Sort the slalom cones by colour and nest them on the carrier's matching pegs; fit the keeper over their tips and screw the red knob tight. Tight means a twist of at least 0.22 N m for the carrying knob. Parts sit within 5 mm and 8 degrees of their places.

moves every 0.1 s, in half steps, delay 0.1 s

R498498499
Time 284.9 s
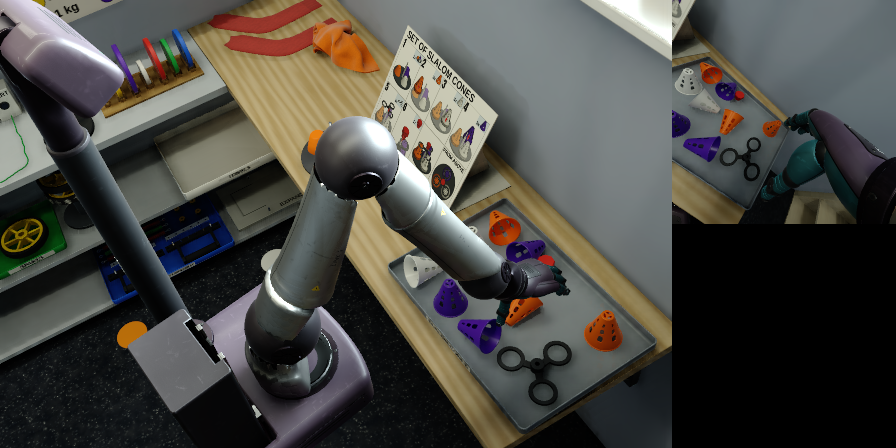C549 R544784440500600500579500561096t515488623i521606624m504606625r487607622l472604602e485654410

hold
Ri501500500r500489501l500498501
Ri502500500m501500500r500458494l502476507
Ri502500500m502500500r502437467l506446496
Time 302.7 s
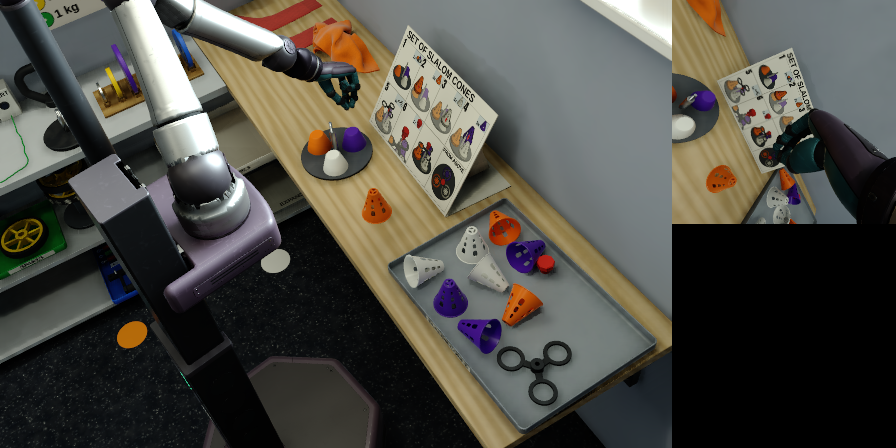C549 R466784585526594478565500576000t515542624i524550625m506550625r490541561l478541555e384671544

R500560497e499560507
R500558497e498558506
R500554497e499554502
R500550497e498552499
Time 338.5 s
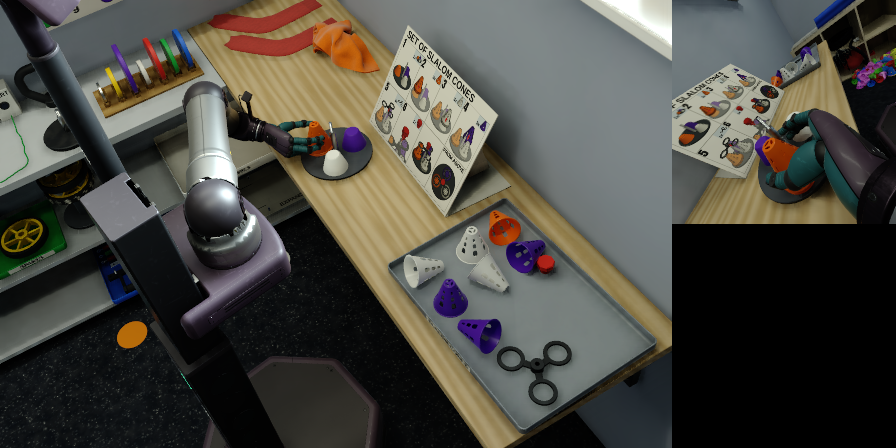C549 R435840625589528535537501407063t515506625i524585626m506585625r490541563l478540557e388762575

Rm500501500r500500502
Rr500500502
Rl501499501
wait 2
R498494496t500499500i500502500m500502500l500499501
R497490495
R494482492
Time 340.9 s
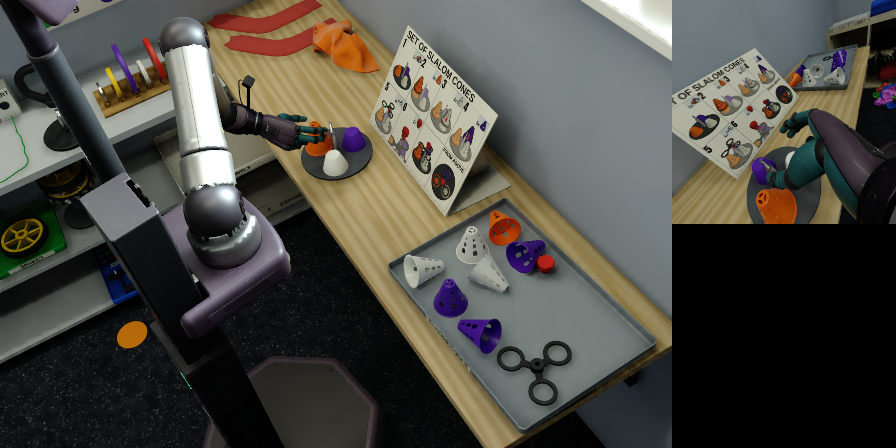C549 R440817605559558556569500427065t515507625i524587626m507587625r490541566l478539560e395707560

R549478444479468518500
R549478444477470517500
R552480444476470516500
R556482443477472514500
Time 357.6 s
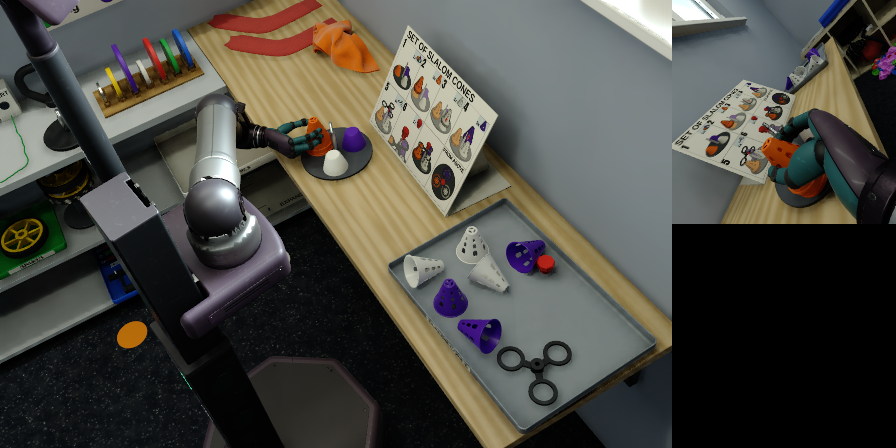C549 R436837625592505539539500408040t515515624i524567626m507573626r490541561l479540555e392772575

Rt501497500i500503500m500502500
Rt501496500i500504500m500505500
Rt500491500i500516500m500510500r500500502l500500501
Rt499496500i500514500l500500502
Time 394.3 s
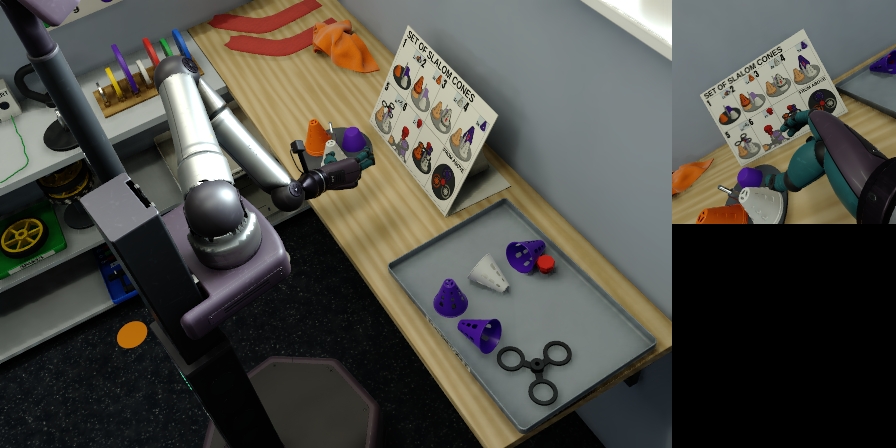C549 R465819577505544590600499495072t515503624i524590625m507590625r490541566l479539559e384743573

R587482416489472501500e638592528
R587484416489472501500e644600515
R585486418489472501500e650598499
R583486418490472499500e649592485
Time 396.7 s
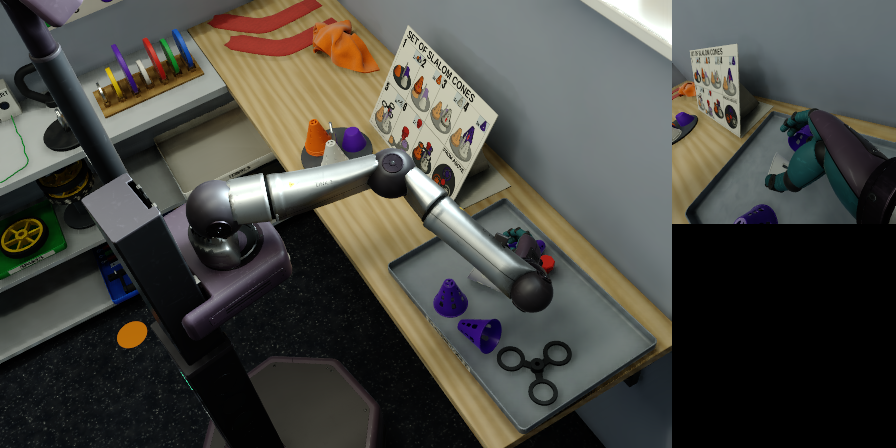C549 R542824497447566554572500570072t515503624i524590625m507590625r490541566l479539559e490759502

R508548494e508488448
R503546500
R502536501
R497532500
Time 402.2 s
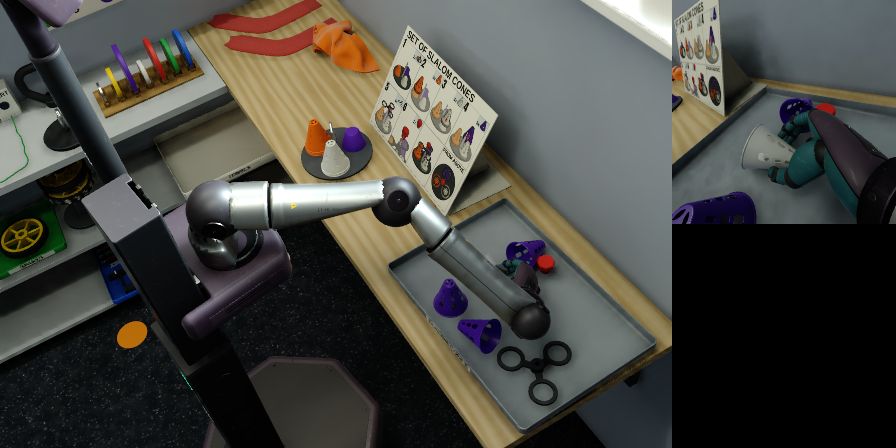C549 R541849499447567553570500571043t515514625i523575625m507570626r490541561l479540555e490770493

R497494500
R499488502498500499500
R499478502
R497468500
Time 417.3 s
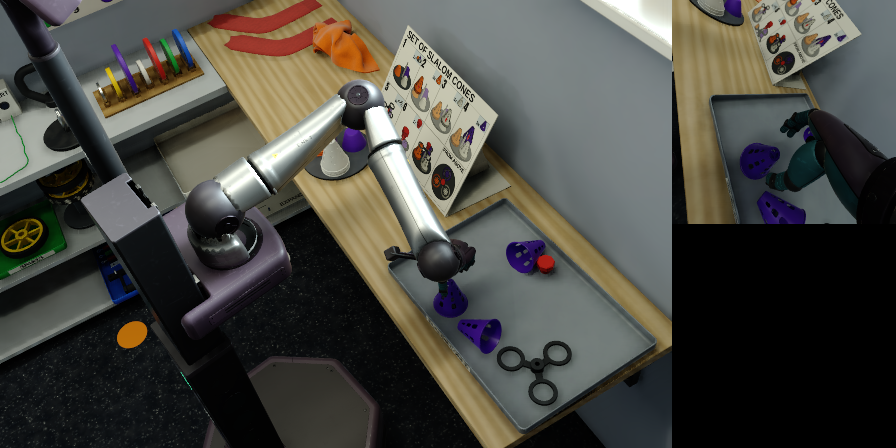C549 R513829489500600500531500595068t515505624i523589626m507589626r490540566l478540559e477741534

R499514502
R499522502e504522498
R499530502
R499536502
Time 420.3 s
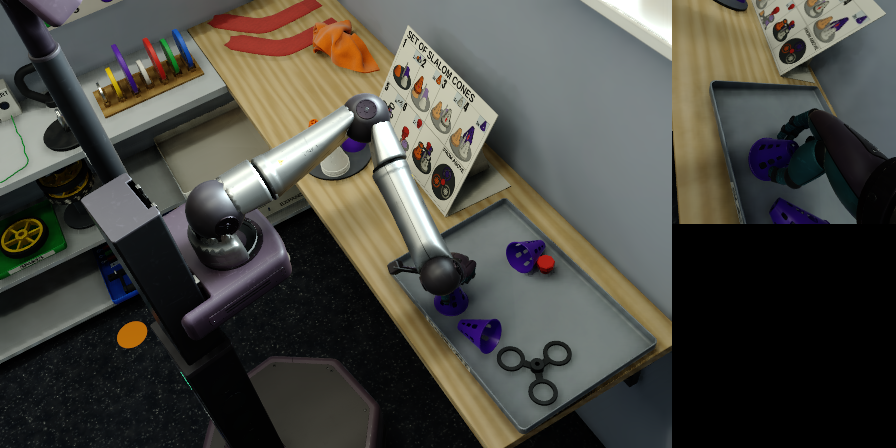C549 R514843490500600500531500595043t515515625i524573626m507574625r490540564l479540558e479750533

Rl500500498
Rr500501498
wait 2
R497496500
R497492500
R499482502
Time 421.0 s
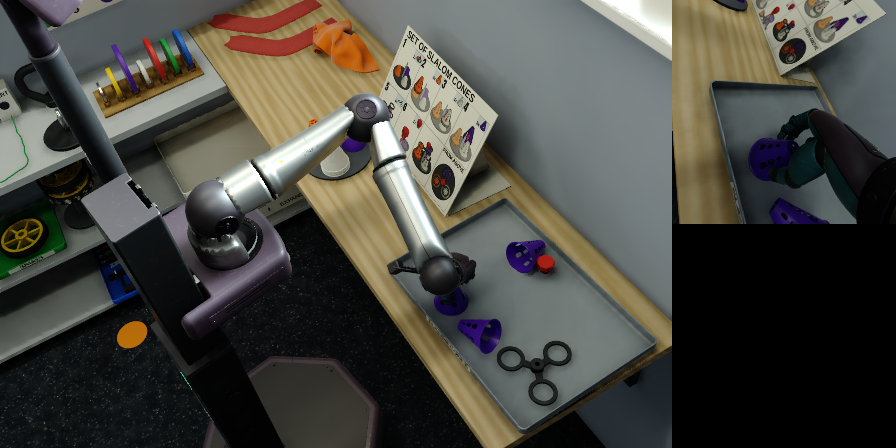C549 R514843491500600500531500595043t515515625i524572625m506573625r490540561l479540555e479749534

R499472502
R500460503
R499452504e488476514
R498446509
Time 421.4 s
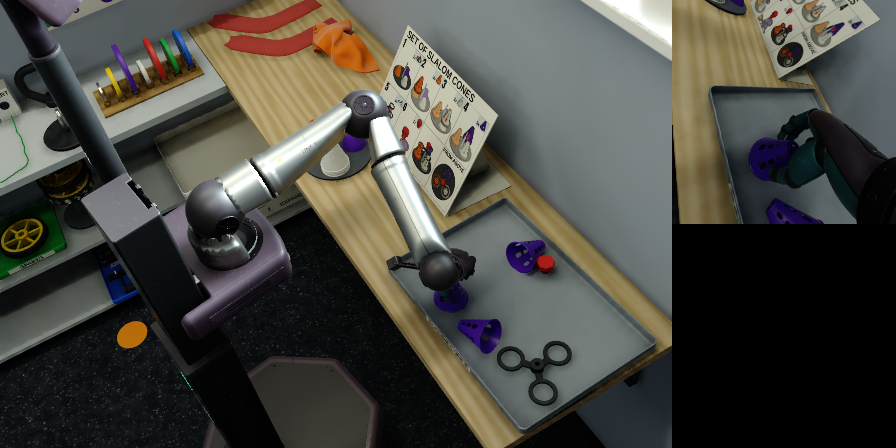C549 R514838491500600500531500595043t515515625i524572625m506573625r490540561l479540555e477746535

R495444517
R491446529
R486454541
R478466558500498500500
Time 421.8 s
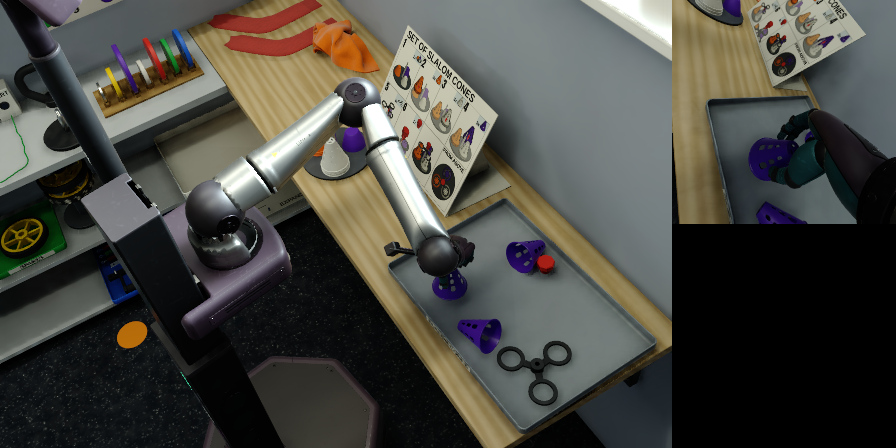C549 R513829495500600500531500595043t515515625i524572625m506573625r490540561l479540555e473739539

R474476573500496500500e448476553
R466486587502496501500e437480562
R461494596502496501500e430484564
R463500603500496500500
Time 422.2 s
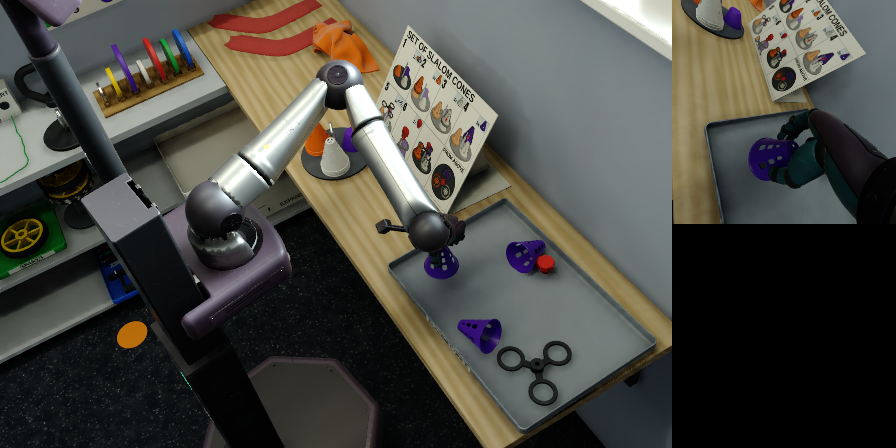C549 R509825508500600500529500596043t515515625i524572625m506573625r490540561l479540555e463735550

R464500604500494500500
R464500607500494500500
R463498606e415484551
R460498606501496498500
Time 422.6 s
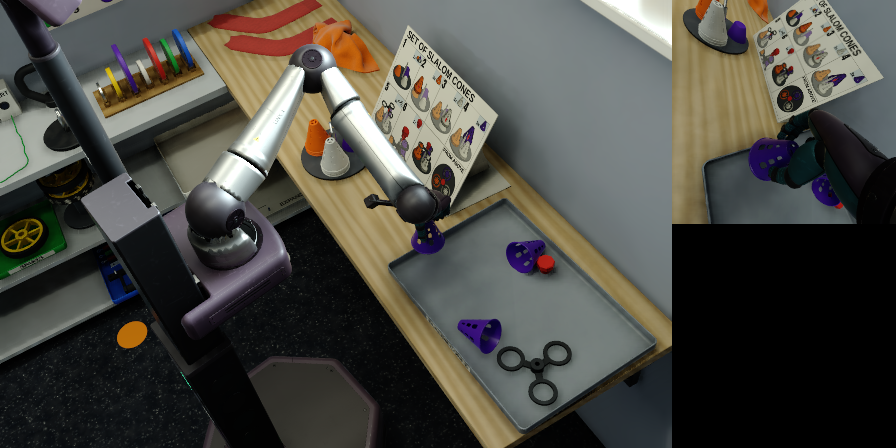C549 R503825526500600500526500596043t515515625i524572625m506573625r490540561l479540555e449731559

R458498602501494498500
R458498602
R463496603500494500500e414484528
R463496606e414488525
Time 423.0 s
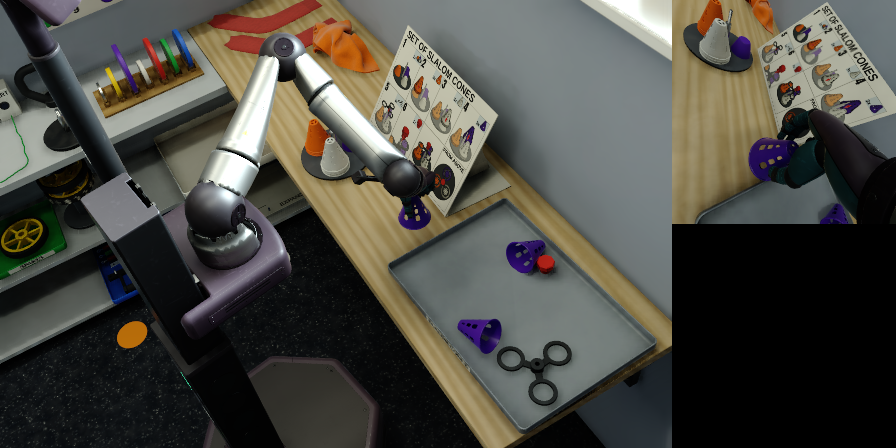C549 R496825545500600500524500597043t515515625i524572625m506573625r490540561l479540555e434728566

R463498606500496500500e418490521
R463498606503496500500t501506499m501498500r500501499e425490516
R464498604503494500500e430494513
R464500604
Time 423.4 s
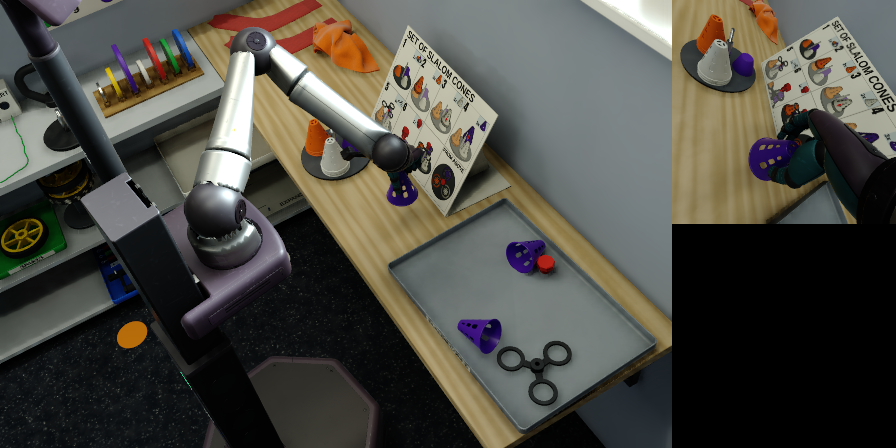C549 R490825564500600500521500598042t515515625i524572625m506573625r490541561l479540555e420727569

R463500603500496500500
R460500603500496500500
R460498603500494500500e439500505
R461496605e445504505
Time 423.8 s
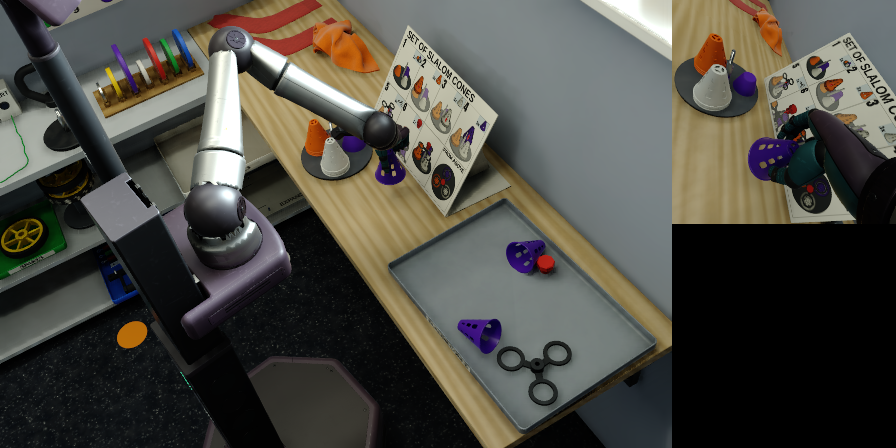C549 R484825582500600500518500598042t515515624i524572625m507574625r490541561l479540555e410725570

R463496603501496498500e451508505
R461496599501496498500e456506501
R458498591e460504500
R456498584e460506500
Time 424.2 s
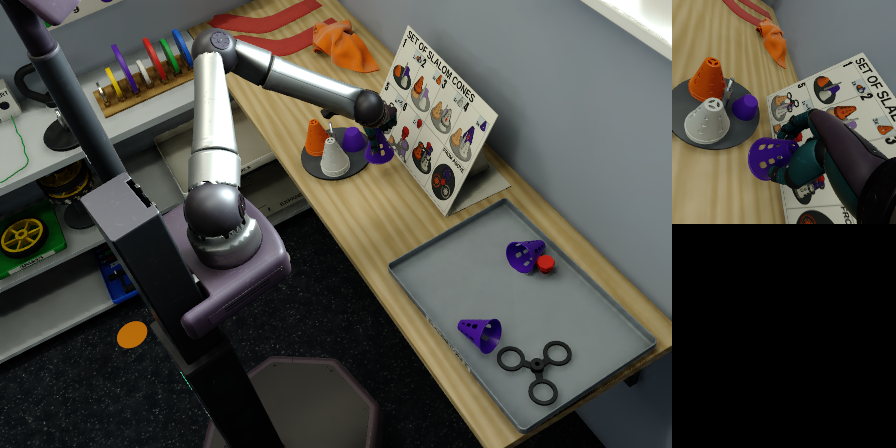C549 R477825601500600500515500599042t515515624i524572625m507574625r490541561l479540555e401726571

R454498577500498500500e463506500
R455498570e466506499
R456500565e467510501
R457502558
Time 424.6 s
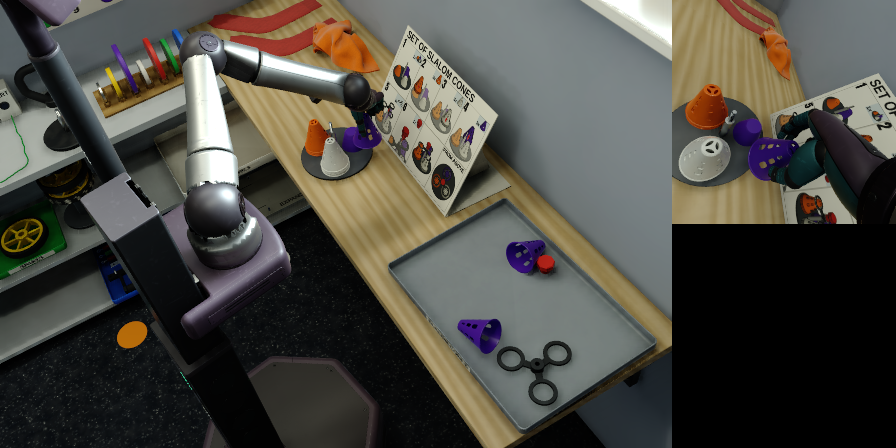C549 R470825614500600499514501599042t515515624i524572625m507574625r490541561l479540555e395727571

R459506552
R465510543503500500500
R471514536
R482520524
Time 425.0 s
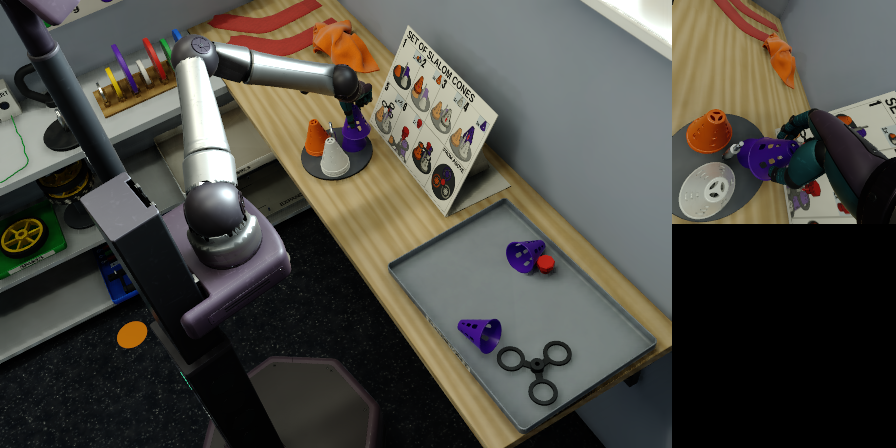C549 R463826624500600500514500599042t515515624i524572625m507574625r490541561l479540555e391729571

R487526515
R493530505
R497532500e501528508
R498534499
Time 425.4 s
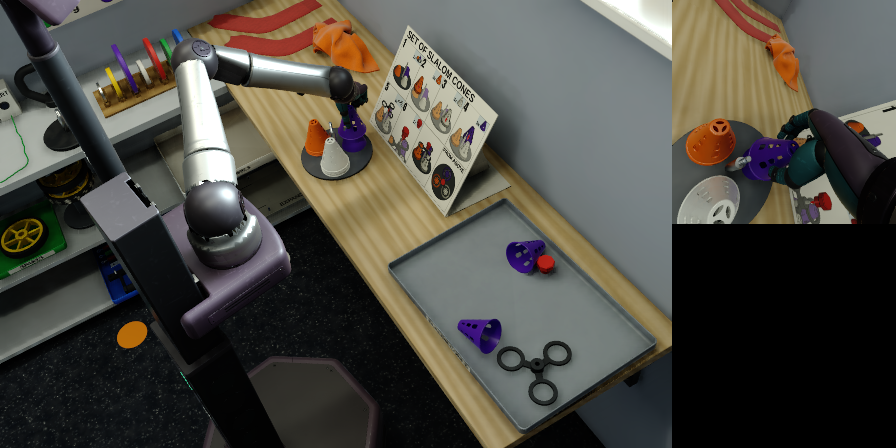C549 R461831627500600500514500599042t515515624i524572625m507574625r490541561l479540555e391732572

R497536497
R497534497
R498530496
R501524496
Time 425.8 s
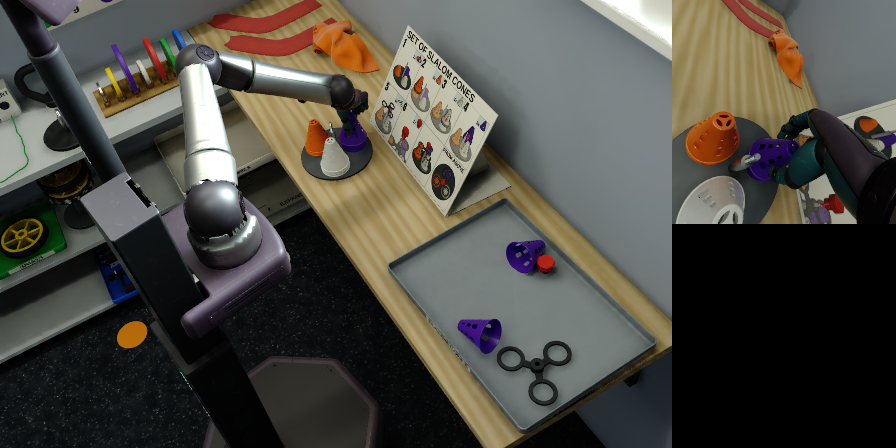C549 R460837627500600500514500599042t515515624i524572625m507574625r490541561l479540555e392737573

R501518496
R500514497
R501508498500500500500t502505500i499497500m500497499
hold
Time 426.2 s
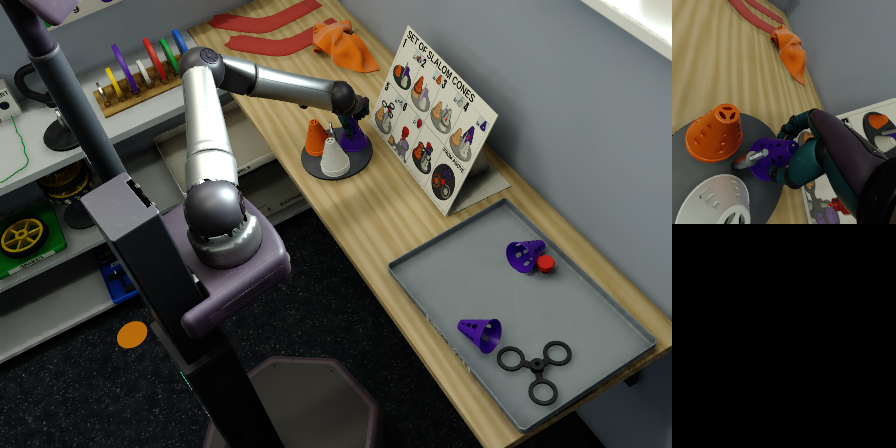C549 R461841627500600500514500599043t515515624i524572625m507573625r490541561l479540555e393739574

hold
hold
hold
Rt500503500i500499500m500499500
Rt500500499i501500500m500501500
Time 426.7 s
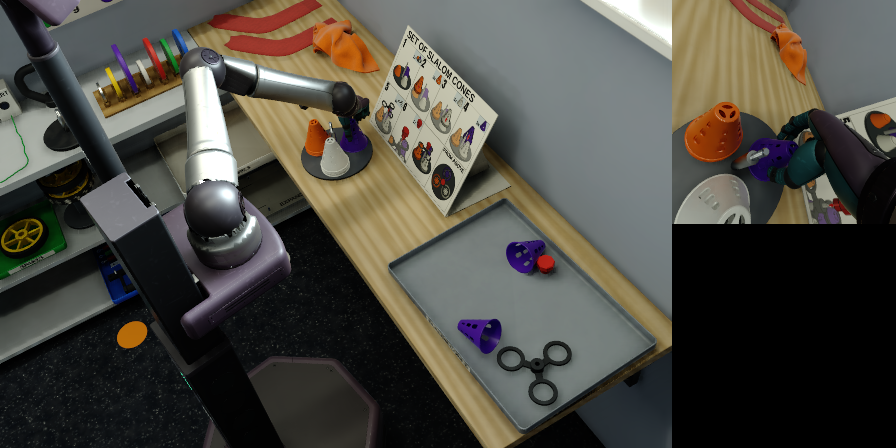C549 R461841627500600500514500599043t517514625i523572626m507572625r490541561l479540555e393739574

Rt500498500i500502500m500502500
Rt500496500i500505500m500505500
Rt500491500i499514500m500512500r500500501l500500501
Rt499492500i500512500r500499503l500500502
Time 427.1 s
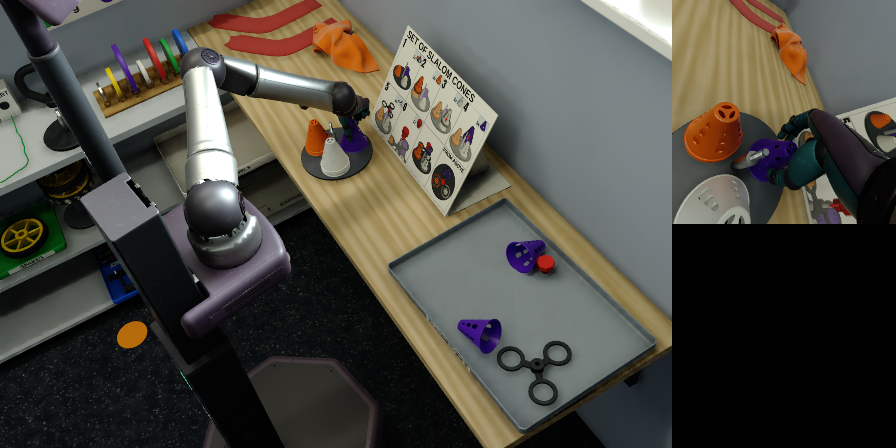C549 R461841627500600500514500599054t516509625i524578626m507578625r490541561l478540555e393739574

Rt499498500l501499502
Rt499502500r500499503l501499502
Rr500500502l500500502
Rr500500502
Rt500501500l500500501
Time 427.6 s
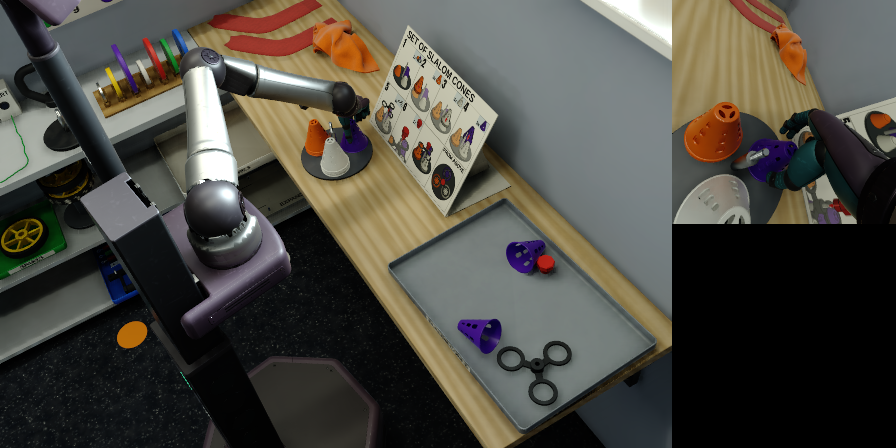C549 R461841627500600500514500599062t515508625i524585626m507585625r490540566l478539559e393739574

Rr500500501
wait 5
R501498496
hold
hold
hold
R500492497
R500486497
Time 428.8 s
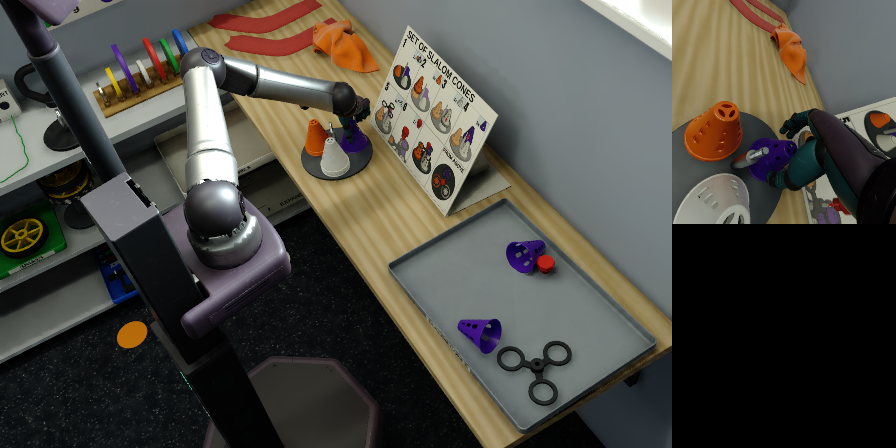C549 R461841627500600500514500599062t515508625i524585626m507585625r490540566l478539559e393739574

R500476497
R500470497e491486495
R500458497e490480494
R500450497
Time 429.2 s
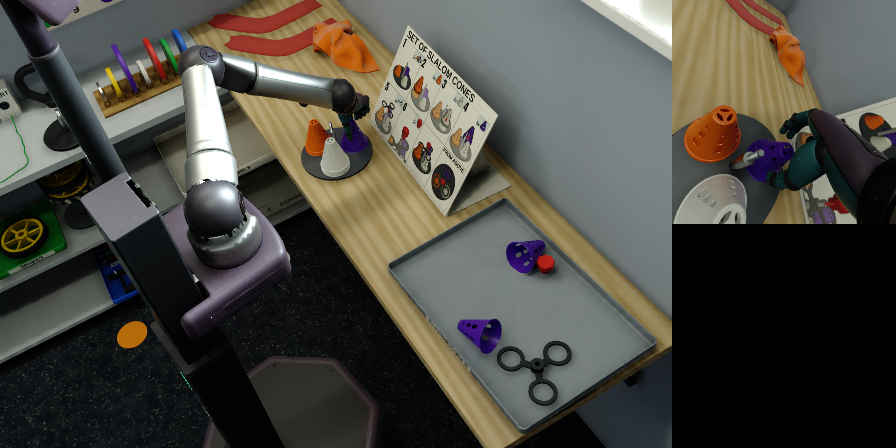C549 R461837627500600500514500599062t515508625i524586626m507585625r490540566l478539559e392736573

R498440496500502500500
R495438493500504500500
R494442489500508500500
R492450485500514500500
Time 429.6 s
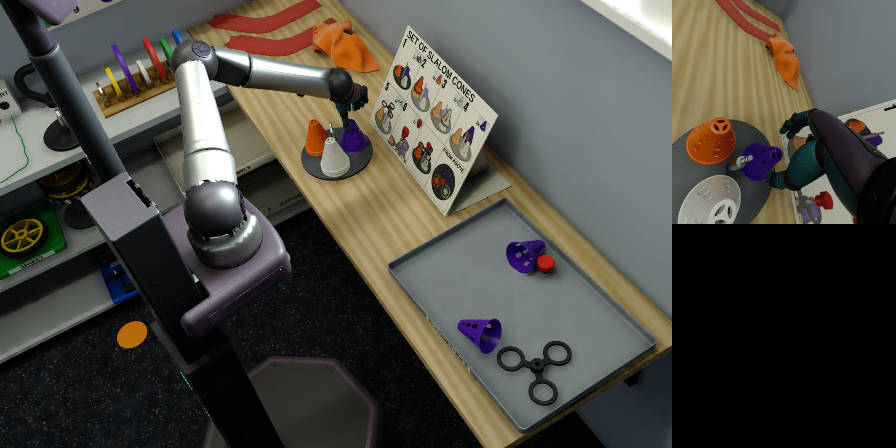C549 R461828626500600500516500599062t515508625i524586626m507585625r490540566l478539559e390729571

R490462481500522500500e465474482
R487472475500528500500e458480481
R484484470500534500500
R481490467500538500500
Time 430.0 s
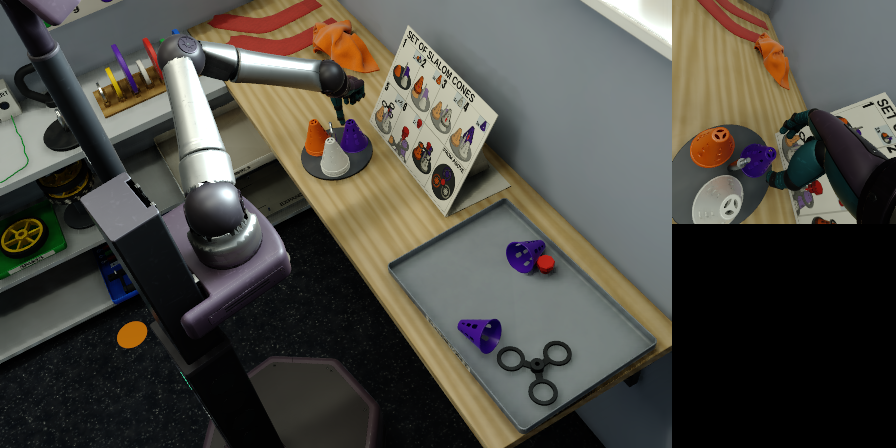C549 R459821623500600500529500596062t515508625i524586626m507585625r490540566l478539559e383724567

R479496466500542500500
R478498465500544500500
R478498465500544500500e453486475
R478498462500544500500e454486473
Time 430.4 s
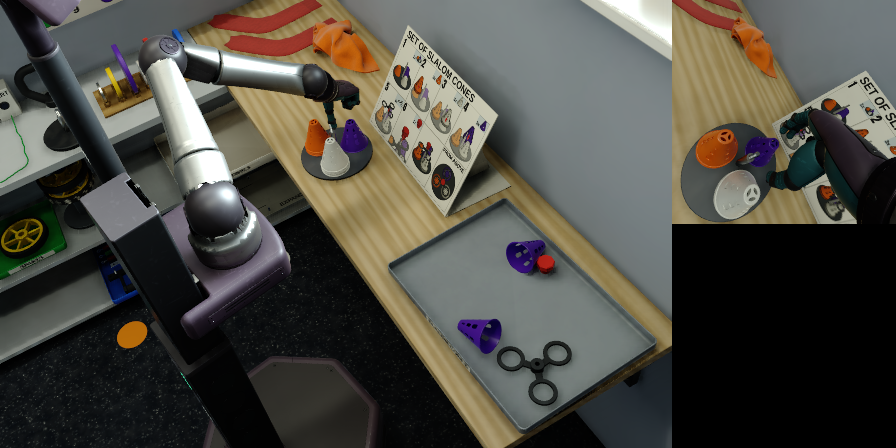C549 R455821618500600501552500586062t515508625i524586626m507585625r490540566l478539559e375721563

R478500462498544499500e460484473
R478502462498544499500e466480472
R479502463498542499500e467486477
R484502464500540500500e462502480
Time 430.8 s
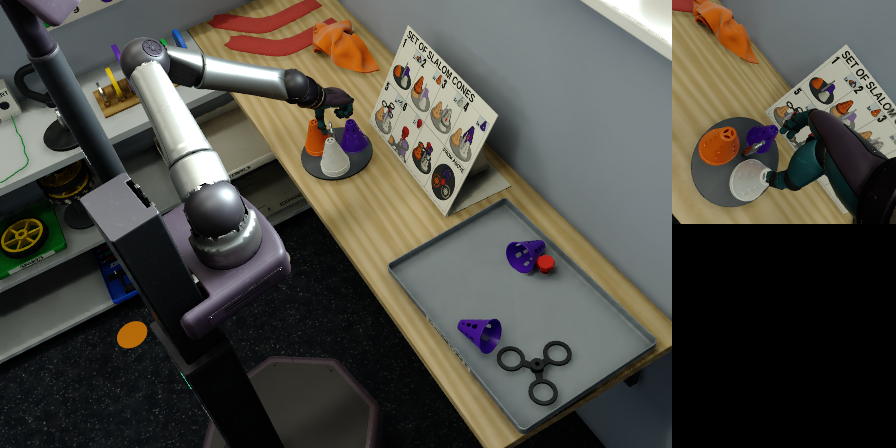C549 R451821612500600500573500569062t515508625i524586626m507585625r490540566l478539559e368718559

R484506470500534500500e454522486
R487514475500528500500
R490522481500522500500
R493530486500516500500
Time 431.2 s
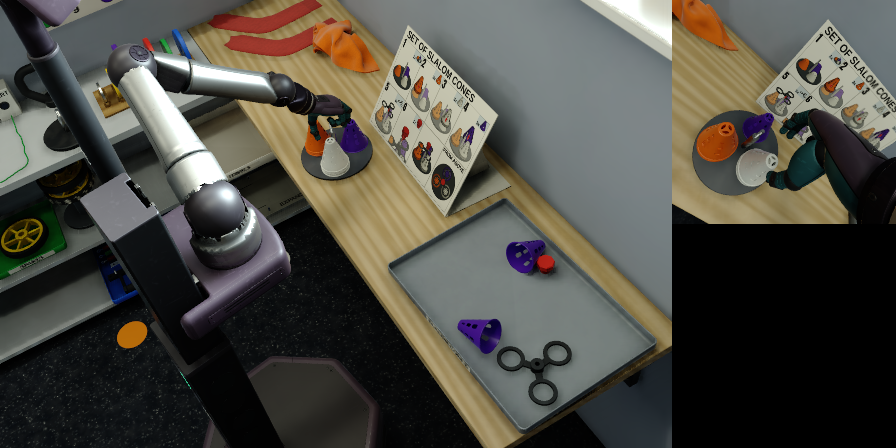C549 R449823607500600500585500553062t515508625i524586626m507585625r490540566l478539559e361722557

R497536492
R500540494500504500500
R501540496
R500538497
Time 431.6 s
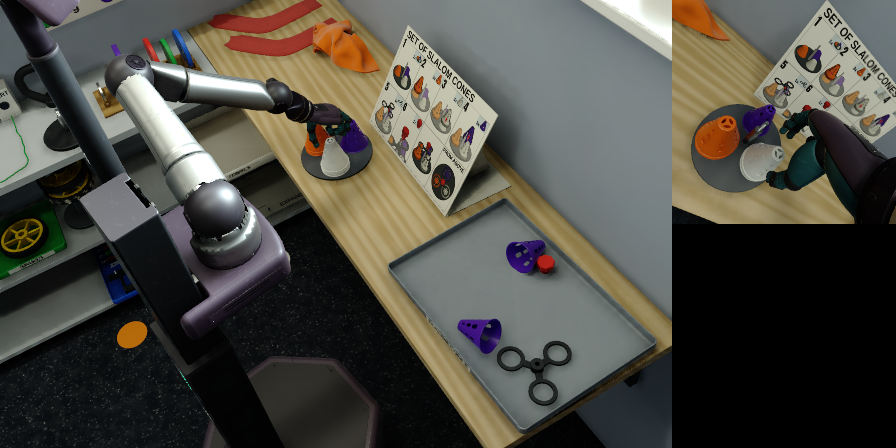C549 R448829606500600500588500548062t515508625i524586626m507585625r490540566l478539559e361727559

R500532497
R498528496
R501520496
R498514496
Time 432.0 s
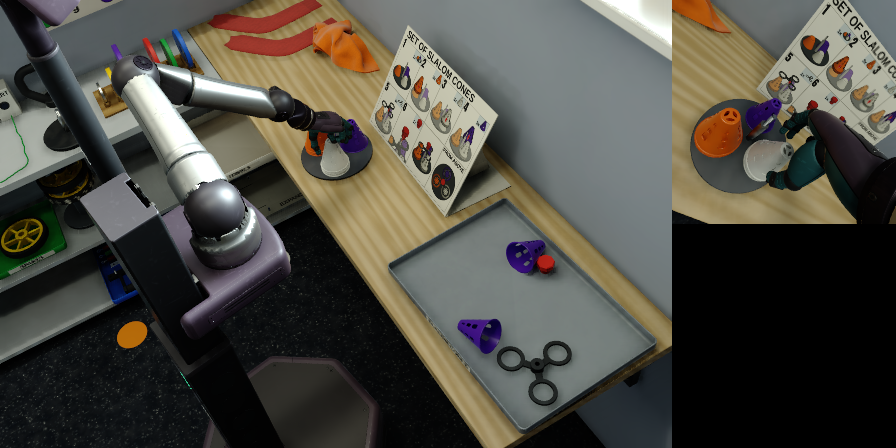C549 R448835606500600500588500548062t515508625i524586626m507585625r490540566l478539559e362729561

R500506497
hold
hold
hold
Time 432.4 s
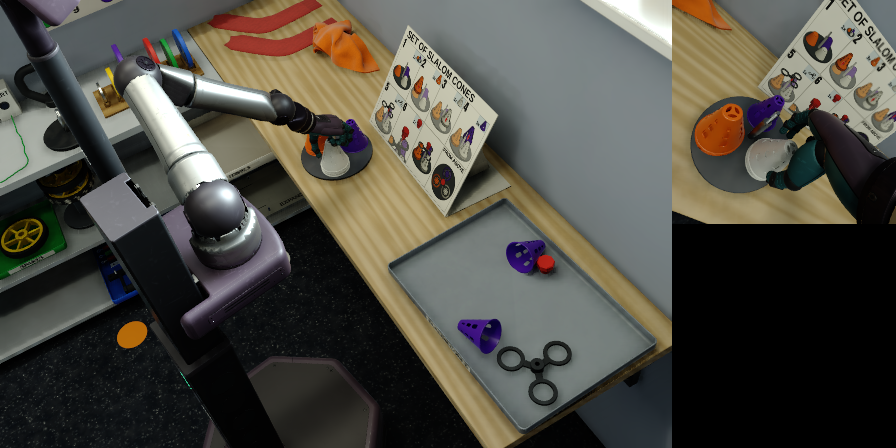C549 R448836606500600500588500548062t515508625i524586626m507585625r490540566l478539559e362730561

Rt500504500i500496500m499495500
hold
Rt500504500i500496500m500495500
Rt499504500i500495500m500495500
Rt499504500i500495500m500495500
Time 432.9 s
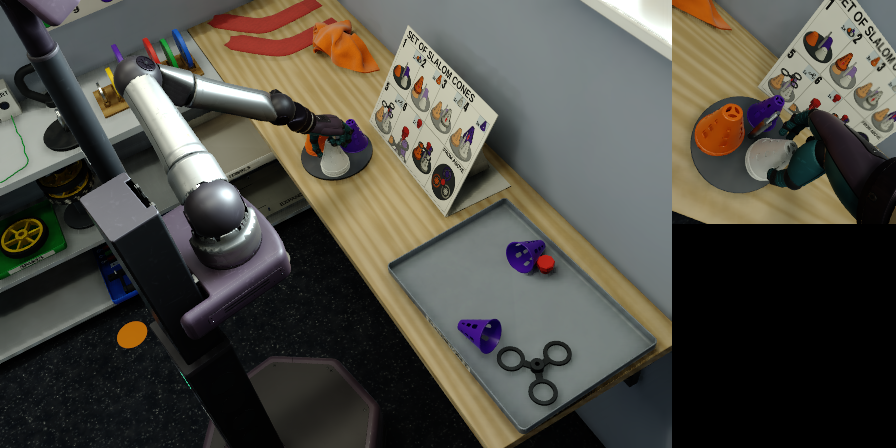C549 R448836606500600500588500548052t515512625i524581626m506579625r490540566l478539559e362730561

Rt500504500i500495500m500495500
Rt500504500i500494500m500495500
Rt500504500i500494500m500496500
Rt500504500i500494500m500495500
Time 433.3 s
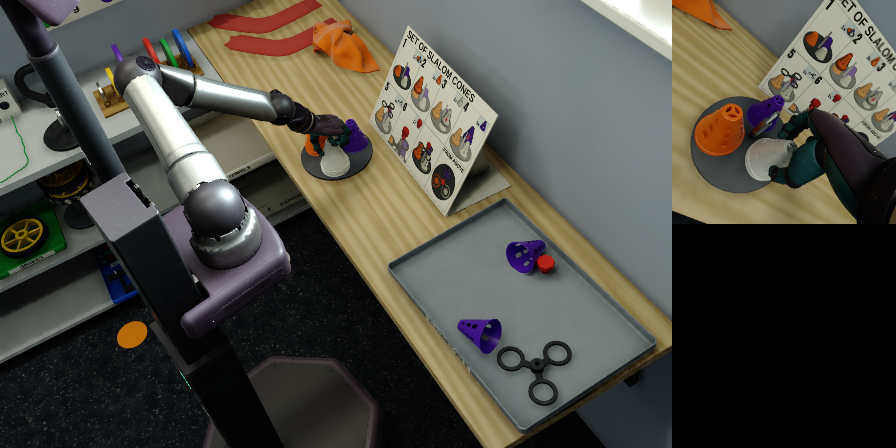C549 R448836606500600500588500548042t515516625i524573626m506573625r490540566l478539559e362730561

Rt500500499i500494500m500501500
Rt500503500i500498500m500499500
Rt500506499i500499499m500499499r500500498l500501499
Rr500500497l501501498
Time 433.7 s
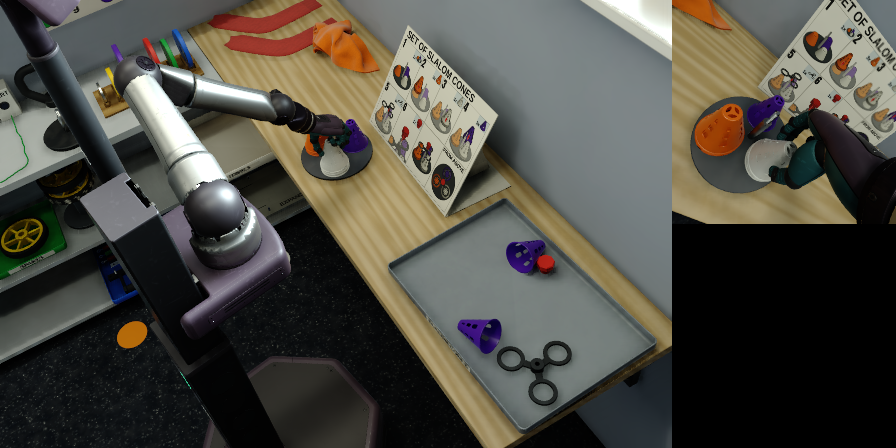C549 R448836606500600500588500548041t515516625i524571626m506573625r490540565l478539559e362730561

Rt501507499i500497499m500497499l501500497
Rt501505500r500500497l500500498
Rr500501498l500500498
Rm500497500r500501498
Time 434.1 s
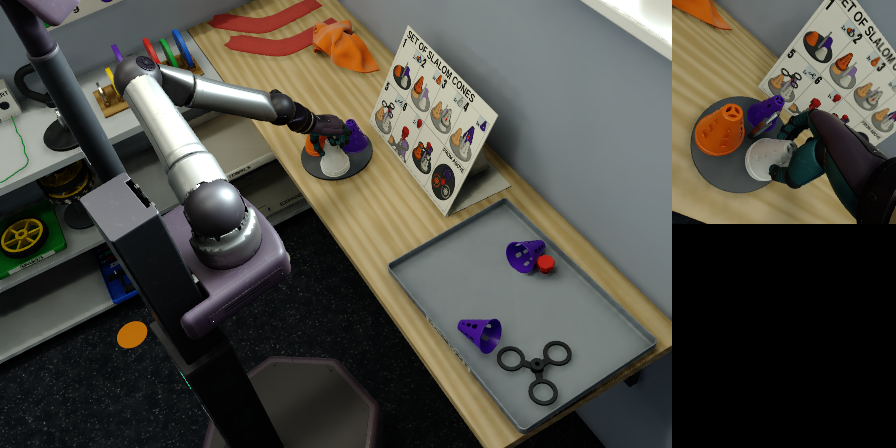C549 R448836606500600500588500548040t515517625i524571625m506572625r490540562l479539556e362730561

hold
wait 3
R500498497500498500500
hold
R500496497500494500500
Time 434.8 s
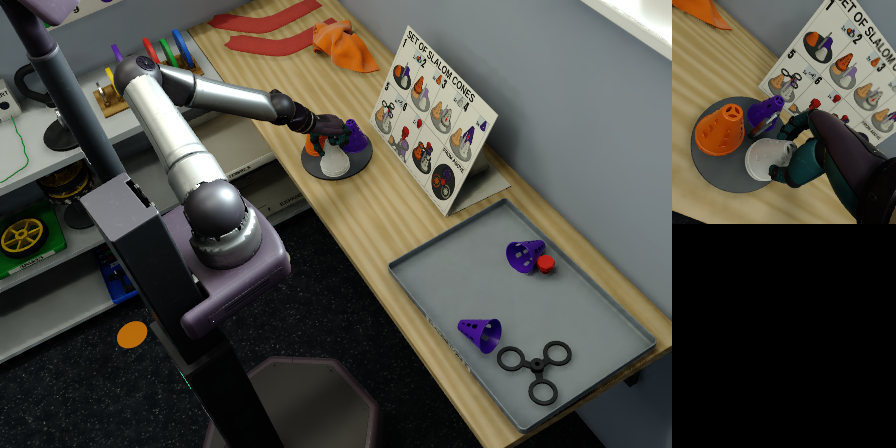C549 R448836606500600500587500549040t515517625i524571625m506572625r490541561l479540555e362729561

R501496496500492500500
R501498496500488500500
R501498496500486500500
R500498497500484500500
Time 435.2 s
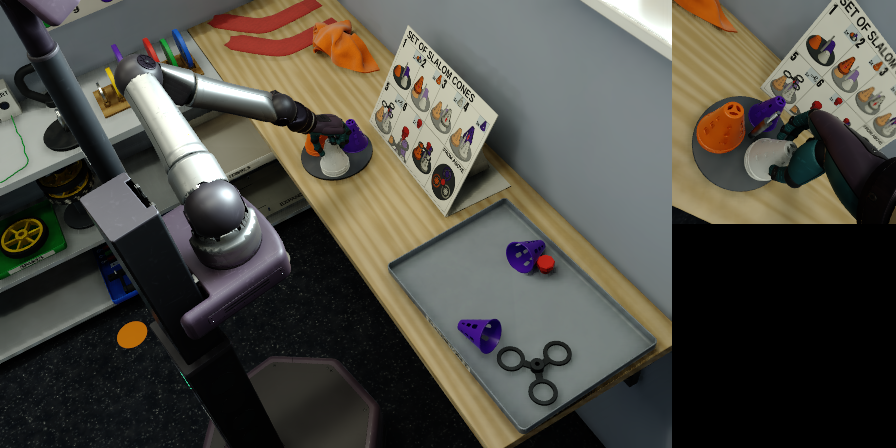C549 R448836606500600500584500554040t515517625i524571625m506572625r490541561l479540555e363729561

R498498499502484501500
R498498499502484501500
R500498497500486500500
R500500497500488500500
